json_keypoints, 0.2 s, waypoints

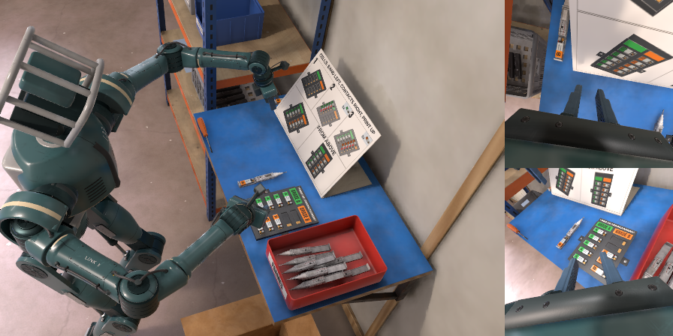R 548 70 135, 21 72 -66, 96 -28 0, 41. L 517 537 97, 25 14 -96, 48 -88 0, 27. Base. Camera 614 -767 1378, -7 61 -79, 98 18 6
{"right": {"points": [522.3, -17.3, 214.1, 518.4, 78.0, 135.1, 576.9, 61.1, 135.3]}, "left": {"points": [486.4, 519.9, 212.3, 527.9, 516.2, 97.4, 505.8, 557.1, 97.5]}, "base": [0.0, 0.0, 0.000]}

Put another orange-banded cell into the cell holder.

{"right": {"points": [518.6, -14.4, 214.0, 512.9, 81.2, 135.3, 573.0, 64.3, 135.2]}, "left": {"points": [487.3, 525.9, 212.2, 528.9, 522.5, 97.4, 506.5, 563.3, 97.5]}, "base": [0.1, -0.4, 0.000]}
